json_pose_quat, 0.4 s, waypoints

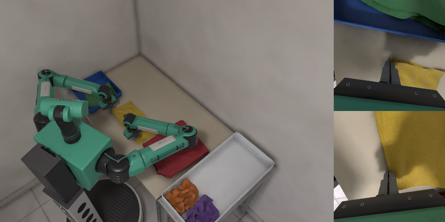R 396 -64 18, 4 -1 -100, 95 -30 4, 2. L 488 214 23, 4 -1 -100, 95 -30 4, 2. Base. Camera -299 -758 1543, 52 33 -79, 54 -84 0
{"right": {"position": [0.396, -0.064, 0.018], "rotation": [0.015, 0.807, 0.590, 0.012], "gripper": 0.002}, "left": {"position": [0.488, 0.214, 0.023], "rotation": [0.015, 0.807, 0.590, 0.013], "gripper": 0.002}, "base": [0.000, 0.000, 0.000]}

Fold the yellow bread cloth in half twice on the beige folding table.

{"right": {"position": [0.402, -0.066, 0.034], "rotation": [-0.001, 0.807, 0.590, 0.001], "gripper": 0.004}, "left": {"position": [0.493, 0.213, 0.035], "rotation": [-0.001, 0.807, 0.591, 0.000], "gripper": 0.000}}
